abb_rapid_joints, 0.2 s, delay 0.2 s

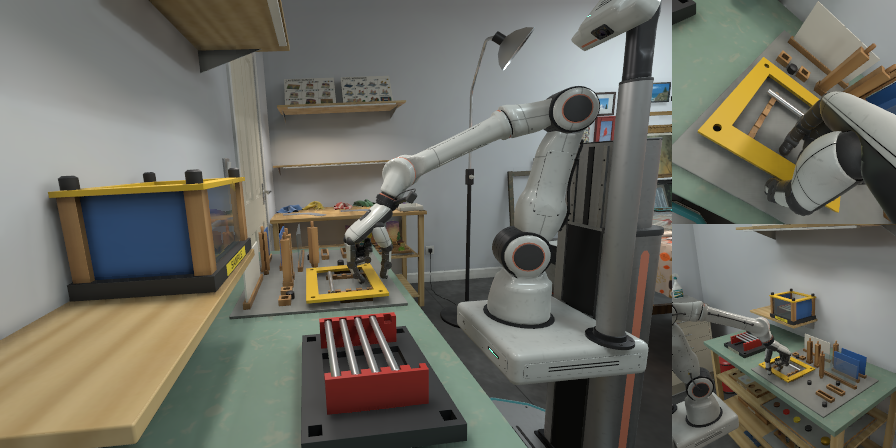R joints 16 -21 134 0 46 -35, 447 -61 35, -15 1 -99, 99 -1 -15, 23, tips 21 35 177, 22 98 178, 9 62 103, -14 58 93, -30 56 84. Torso joints 356. Base. Camera 599 813 342, -7 -98 -18, -100 8 -5
MoveAbsJ [15.9,-20.5,134.1,0.0,46.0,-34.9], vmax, fine, tool0;
g_MoveTo 23.3;
Set_thumb [21.4,35.4,176.6];
Set_index [21.8,98.0,178.0];
Set_middle [9.0,62.0,102.9];
Set_ring [-14.1,57.7,93.5];
Set_little [-30.3,55.9,83.6];
Set_torso [355.8];
Set_base [0.0,0.0,0.0];

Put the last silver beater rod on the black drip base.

MoveAbsJ [15.7,-20.8,132.5,-1.1,48.1,-34.7], vmax, fine, tool0;
g_MoveTo 23.1;
Set_thumb [22.0,35.6,176.5];
Set_index [21.6,96.9,177.8];
Set_middle [9.0,61.9,105.0];
Set_ring [-14.1,56.7,93.6];
Set_little [-29.6,56.0,84.8];
